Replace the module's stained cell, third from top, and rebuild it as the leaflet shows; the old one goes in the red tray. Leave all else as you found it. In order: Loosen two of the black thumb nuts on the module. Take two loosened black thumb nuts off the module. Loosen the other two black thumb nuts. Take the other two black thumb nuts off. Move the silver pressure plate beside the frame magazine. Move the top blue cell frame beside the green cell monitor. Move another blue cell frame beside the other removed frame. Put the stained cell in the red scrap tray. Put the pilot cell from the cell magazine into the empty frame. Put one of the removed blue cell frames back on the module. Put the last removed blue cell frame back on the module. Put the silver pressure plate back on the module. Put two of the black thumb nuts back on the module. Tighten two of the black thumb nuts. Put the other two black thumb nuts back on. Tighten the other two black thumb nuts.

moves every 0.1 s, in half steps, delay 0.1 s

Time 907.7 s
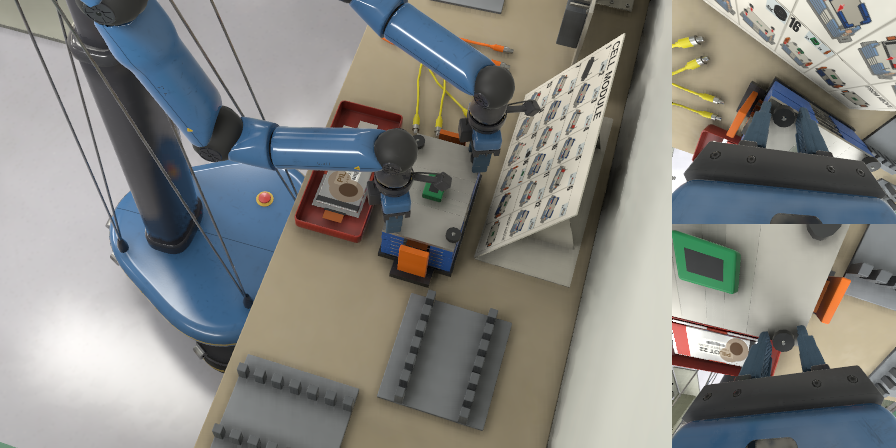C561 R522893470500600500514500401037e445845486 L565893503500600500507500400037e504817551

R500480500500498500540 L500482500500500500540
R500474500500496500540 L500476500500498498540
R502474496498480498540 L497474506500486500540
R503478490497460494540 L493474511500468500540
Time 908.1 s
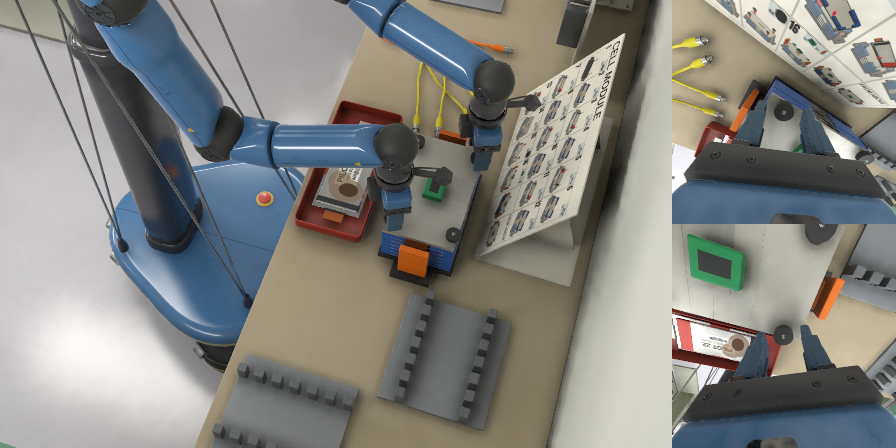C561 R523888469501600499521499402060e445845486 L565888503500600500512500401063e503819553

R502482484497436492534 L490478519500442500532
R502486478495414492500 L487482530500420500500
R499486474493404495500 L484486536498406500500
R499486472494402497500 L480486540498402500500
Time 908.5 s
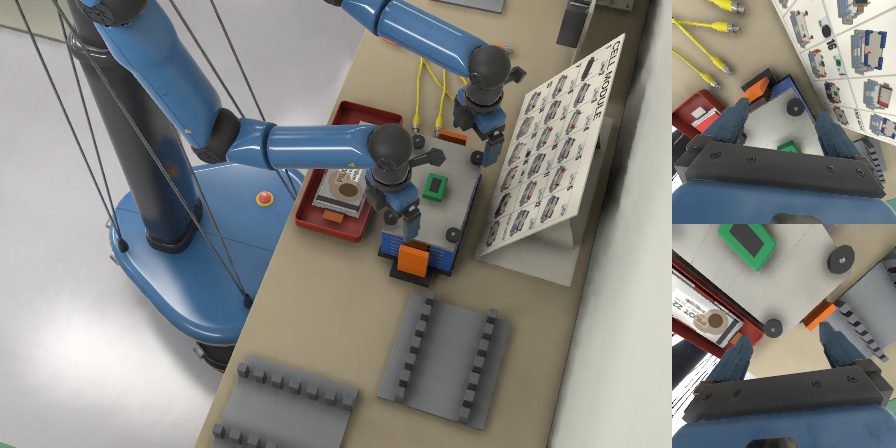C561 R523885464507600499573494432094e444845485 L562884509501600499564499423094e498826558

R499486472492400499500 L478486541498402500500
R499486470490400497500 L478484541496400498500
R499486470490402497500 L478484543496400498500
R499486470488402497500 L478484543496400498500
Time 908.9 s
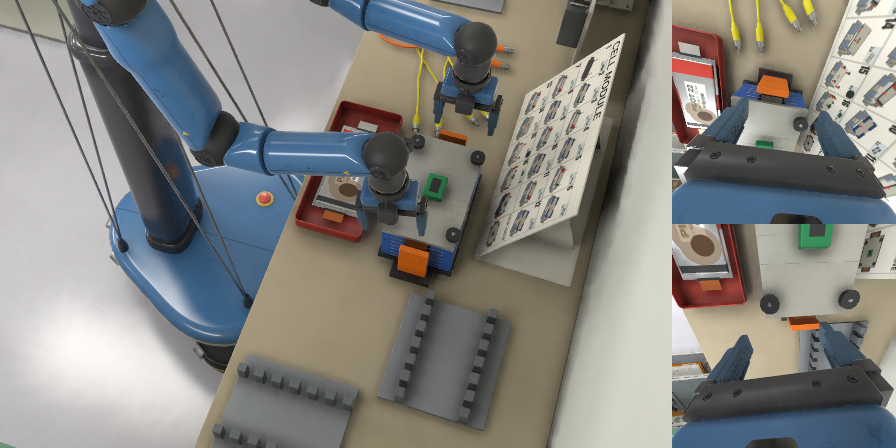C561 R523882458510599498599490501094e444845483 L558881518503600498599497489094e491834565

R499484470488402497500 L476482543494400499500
R497484470486402498500 L473480545494400501500
R497484472486400500500 L473480545496404502500
R497484472486402502500 L474482541496414504500
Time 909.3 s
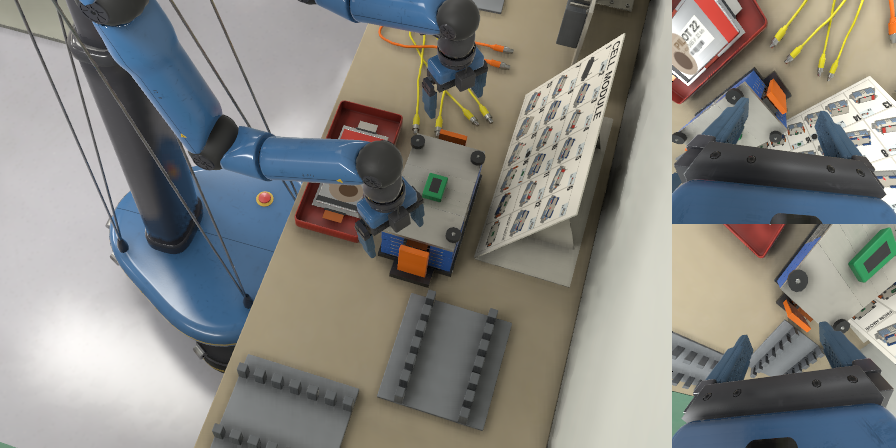C561 R522878451514599497571492570094e444845481 L552876528506600497580497560094e484840572

R495484472488404503500 L481486530498438504500
R493484477491412507500 L488490517500462502500
R494486483495434507500 L493496509500480502500
R495492488496458504500 L498498502
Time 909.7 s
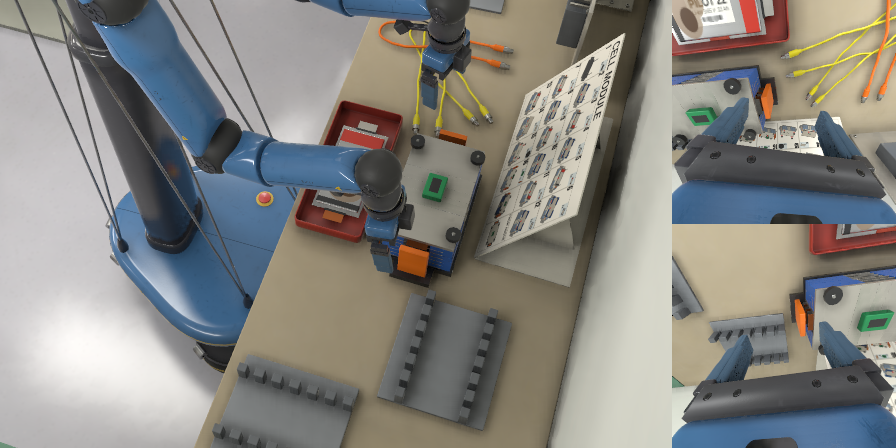C561 R521875446511599499515499599094e446844479 L549874533505600497555500584094e482841575

R497496494498480502500
hold
R500498502
hold
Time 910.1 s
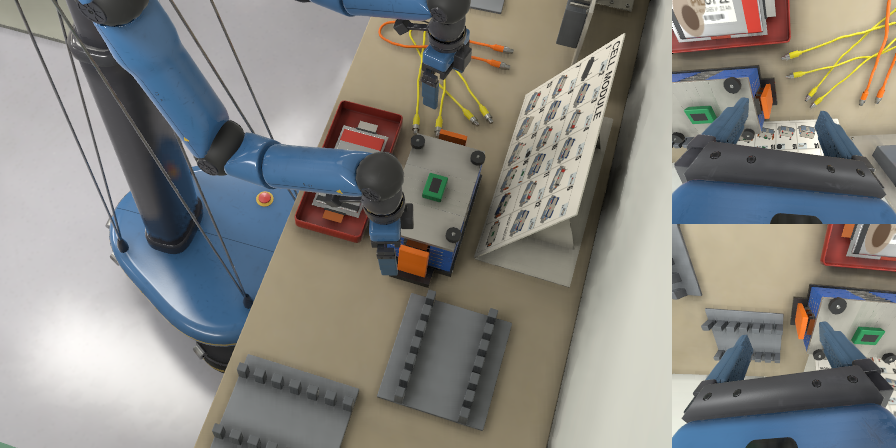C561 R521875446510599499506500600094e447844478 L549874533505600497555500584094e482841575

hold
hold
hold
hold
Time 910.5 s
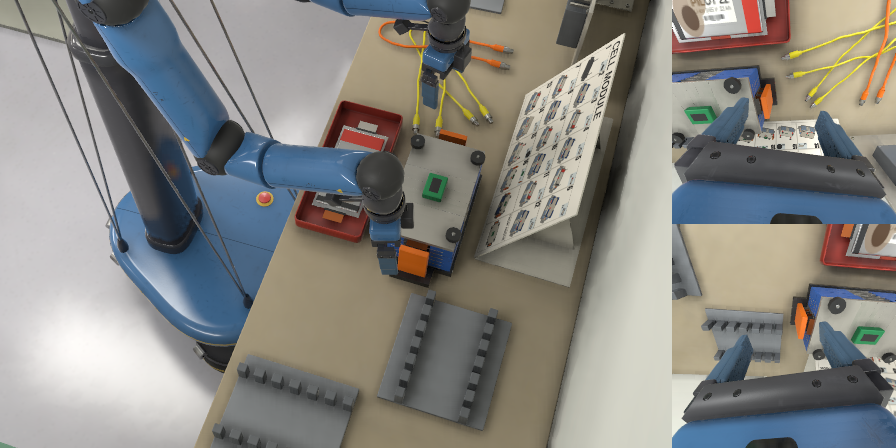C561 R521875446510599499506500600094e447843478 L549874533505600497555500584094e482841575

hold
hold
hold
hold
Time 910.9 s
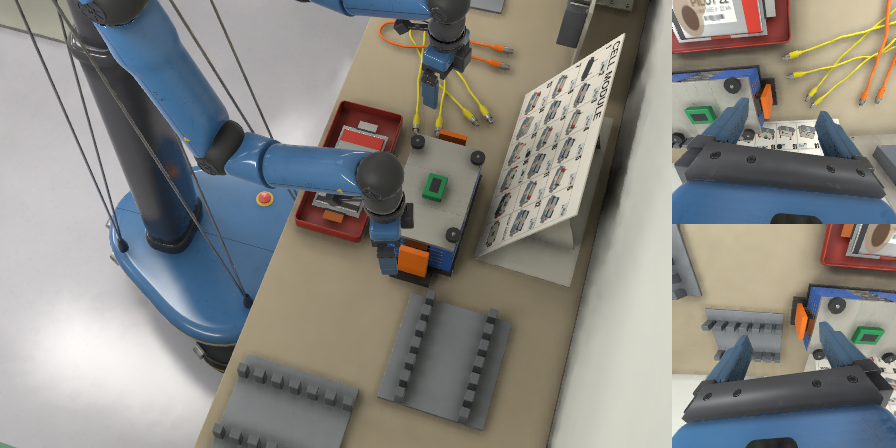C561 R521875446510599499506500600094e447844478 L549874533505600497555500584094e482841575

done
